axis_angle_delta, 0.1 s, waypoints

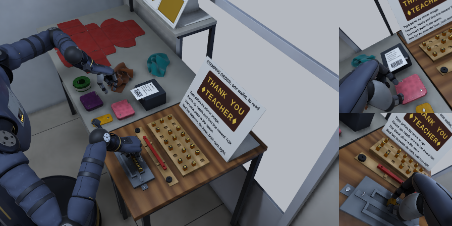R 480 -215 48, 4 1 -100, 99 13 4, 3, tips 15 34 125, 16 59 126, 6 45 63, -10 42 56, -22 42 51. L 483 92 143, 3 -24 -97, -99 -13 0, 11, tips 15 -28 124, 15 -65 125, 6 -44 74, -10 -40 66, -22 -39 59. Camera 346 -934 1061, 26 63 -73, 92 -38 0

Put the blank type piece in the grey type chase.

right position: 0.0 -0.3 -0.3; rotation: -0.40 0.18 -0.90 1.1; gripper: 0.0; thumb: 0.2 1.3 -0.4; index: 0.2 -1.3 -0.5; middle: 0.0 0.0 0.0; ring: 0.0 -0.1 0.1; little: 0.0 0.0 0.0
left position: 0.0 0.0 0.0; rotation: 0.87 0.08 -0.48 0.6; gripper: 1.1; thumb: 0.0 0.0 0.0; index: 0.0 -0.1 0.0; middle: 0.0 0.0 0.0; ring: 0.0 0.0 -0.1; little: 0.0 0.0 0.0
